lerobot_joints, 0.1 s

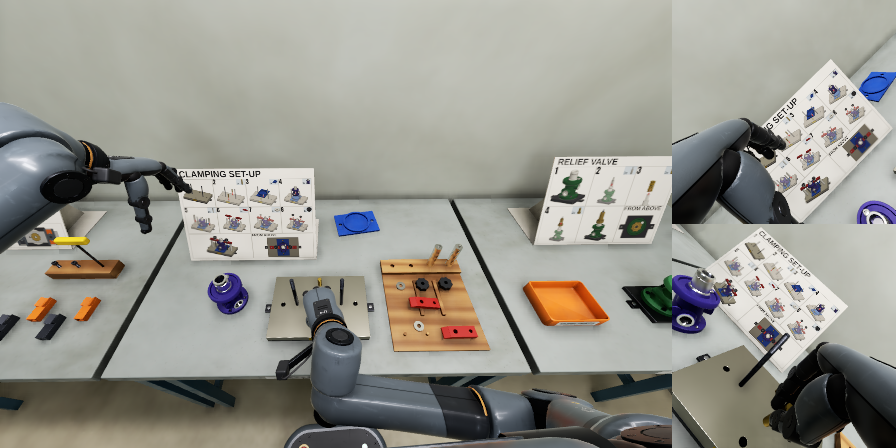R joints 11 29 -74 123 -30 -80 71, 381 27 108, 24 1 -97, 95 19 24, 1, tips 17 37 123, 24 52 124, 6 56 124, -14 43 56. L joints 9 78 3 129 71 -74 29, 521 318 345, 0 0 -100, -98 22 0, 96, tips 17 13 122, 29 -106 123, 6 -107 125, -18 -107 121. Torso joints 790. Base. Head -4 47. Camera 129 -5 687, 68 -4 -73, -6 -100 0
{"right_j1.pos": 10.8, "right_j2.pos": 29.2, "right_j3.pos": -74.2, "right_j4.pos": 122.9, "right_j5.pos": -30.5, "right_j6.pos": -80.2, "right_j7.pos": 70.8, "right_grip.pos": 1, "right_thumb_x.pos": 17.5, "right_thumb_y.pos": 36.7, "right_thumb_z.pos": 122.8, "right_index_x.pos": 24.0, "right_index_y.pos": 52.1, "right_index_z.pos": 123.5, "right_middle_x.pos": 5.6, "right_middle_y.pos": 56.3, "right_middle_z.pos": 124.4, "right_ring_x.pos": -13.6, "right_ring_y.pos": 43.2, "right_ring_z.pos": 56.1, "left_j1.pos": 9.4, "left_j2.pos": 78.2, "left_j3.pos": 3.2, "left_j4.pos": 128.6, "left_j5.pos": 70.8, "left_j6.pos": -74.2, "left_j7.pos": 28.9, "left_grip.pos": 100, "left_thumb_x.pos": 16.9, "left_thumb_y.pos": 12.7, "left_thumb_z.pos": 121.9, "left_index_x.pos": 29.1, "left_index_y.pos": -106.0, "left_index_z.pos": 123.5, "left_middle_x.pos": 5.6, "left_middle_y.pos": -107.0, "left_middle_z.pos": 124.6, "left_ring_x.pos": -18.0, "left_ring_y.pos": -107.0, "left_ring_z.pos": 121.0, "t1.pos": 790.0, "forward.pos": 0.0, "left.pos": 0.0, "turn_left.pos": 0.0, "pan.pos": -3.7, "tilt.pos": 46.9}

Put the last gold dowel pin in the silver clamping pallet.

{"right_j1.pos": 9.4, "right_j2.pos": 29.7, "right_j3.pos": -75.6, "right_j4.pos": 119.3, "right_j5.pos": -32.9, "right_j6.pos": -76.7, "right_j7.pos": 74.0, "right_grip.pos": 0, "right_thumb_x.pos": 16.5, "right_thumb_y.pos": 43.7, "right_thumb_z.pos": 120.8, "right_index_x.pos": 24.0, "right_index_y.pos": 51.1, "right_index_z.pos": 123.5, "right_middle_x.pos": 5.6, "right_middle_y.pos": 48.9, "right_middle_z.pos": 120.7, "right_ring_x.pos": -13.4, "right_ring_y.pos": 42.7, "right_ring_z.pos": 56.5, "left_j1.pos": 9.2, "left_j2.pos": 78.2, "left_j3.pos": 3.4, "left_j4.pos": 128.6, "left_j5.pos": 70.9, "left_j6.pos": -74.2, "left_j7.pos": 28.8, "left_grip.pos": 100, "left_thumb_x.pos": 16.8, "left_thumb_y.pos": 12.6, "left_thumb_z.pos": 122.0, "left_index_x.pos": 29.1, "left_index_y.pos": -106.0, "left_index_z.pos": 123.5, "left_middle_x.pos": 5.6, "left_middle_y.pos": -106.9, "left_middle_z.pos": 124.6, "left_ring_x.pos": -18.0, "left_ring_y.pos": -107.0, "left_ring_z.pos": 121.0, "t1.pos": 790.1, "forward.pos": 0.0, "left.pos": 0.0, "turn_left.pos": 0.0, "pan.pos": -3.7, "tilt.pos": 46.9}
